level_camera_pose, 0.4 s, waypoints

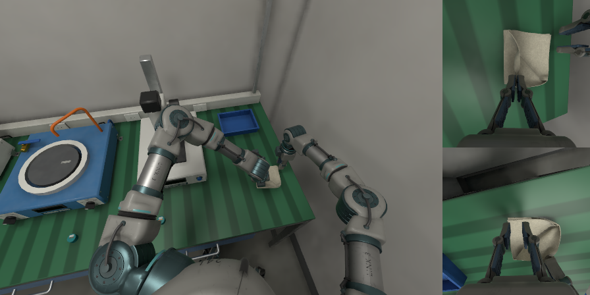R 283 782 463, 0 100 0, 2 0 -100, 22. L 181 780 380, 25 93 26, 97 -26 0, 3. Base. Camera 1638, 0 81 58, 100 0 0
R571695366500600500502500400022 L545695345525593526597474500003 B500500500

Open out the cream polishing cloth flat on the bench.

R566701366 L546695345525593526597474500006
